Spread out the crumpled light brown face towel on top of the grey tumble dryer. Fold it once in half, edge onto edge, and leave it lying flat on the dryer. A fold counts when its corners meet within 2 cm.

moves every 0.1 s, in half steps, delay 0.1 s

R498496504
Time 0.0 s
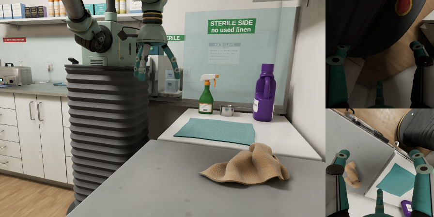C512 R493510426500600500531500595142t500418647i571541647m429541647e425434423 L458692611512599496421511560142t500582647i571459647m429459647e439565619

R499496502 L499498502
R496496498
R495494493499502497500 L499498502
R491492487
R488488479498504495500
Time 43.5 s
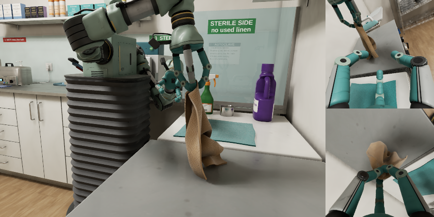C512 R519512397519597482514515598006t500503645i508507648m483509644e443480416 L511527461492534406400500508059t500538647i533481647m467481647e503555566

R433424558493468503500
R446440547496474502500
R459456534497480501500
R476474521
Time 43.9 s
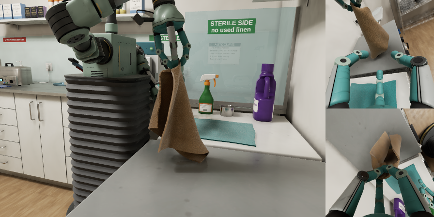C512 R508498406521596482495519598006t500503645i508507648m483509644e433474415 L511527461493534406400500508059t500538647i533481647m467481647e503555566

hold
hold
hold
hold
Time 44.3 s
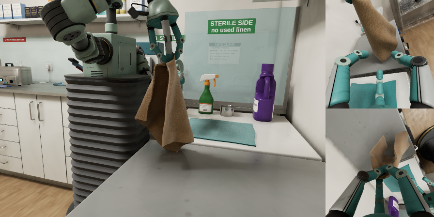C512 R505496408522596483490520598006t500503645i508507648m483508644e431473415 L511527461493534406400500508059t500538647i533481647m467481647e503555566

hold
hold
R501496503
hold
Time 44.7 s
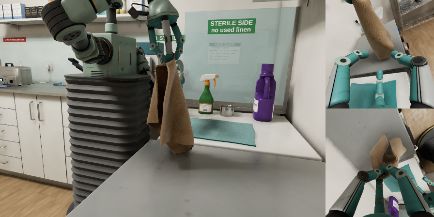C512 R505496408522596483491520598006t500503645i508507648m483508644e431473415 L511527461493534406400500508059t500538647i533481647m467481647e503555566

hold
R499496502
hold
hold
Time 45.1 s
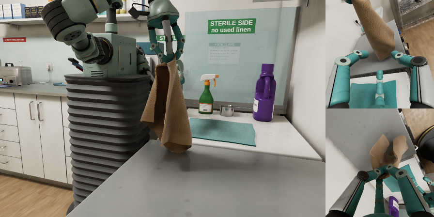C512 R506496408522596483491520598006t500503645i508507648m483508644e432473415 L511527461493534406400500508059t500538647i533481647m467481647e503555566

hold
hold
hold
hold
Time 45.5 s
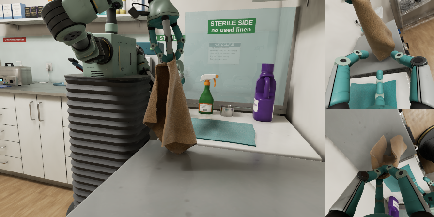C512 R506496408522596483491520598006t500503645i508507648m483508644e432473415 L511527461493534406400500508059t500538647i533481647m467481647e503555566

hold
hold
hold
hold
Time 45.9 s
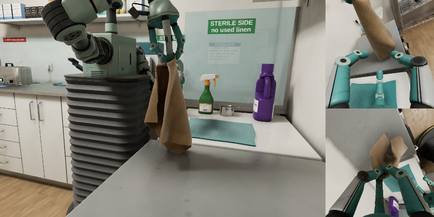C512 R506496408522596483491520598006t500503645i508507648m483508644e432473415 L511527461493534406400500508059t500538647i533481647m467481647e503555566

hold
hold
hold
hold
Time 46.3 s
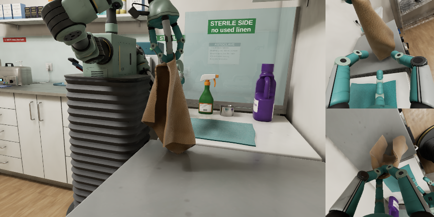C512 R506496408522596483491520598006t500503645i508507648m483508644e432473415 L511527461493534406400500508059t500538647i533481647m467481647e503555566

hold
hold
hold
hold
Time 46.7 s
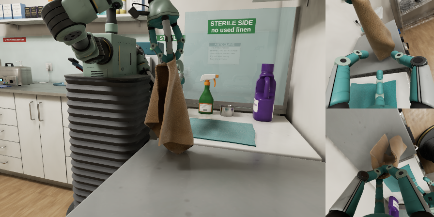C512 R506496408522596483491520598006t500503645i508507648m483508644e432473415 L511527461493534406400500508059t500538647i533481647m467481647e503555566

hold
hold
hold
hold
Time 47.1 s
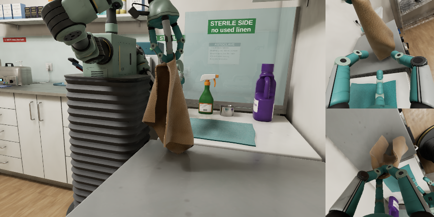C512 R506496408522596483491520598006t500503645i508507648m483508644e432473415 L511527461493534406400500508059t500538647i533481647m467481647e503555566

hold
hold
hold
hold
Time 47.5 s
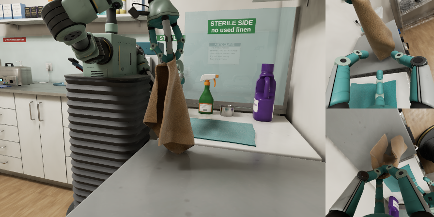C512 R506496408522596483491520598006t500503645i508507648m483508644e432473415 L511527461493534406400500508059t500538647i533481647m467481647e503555566

hold
hold
hold
hold
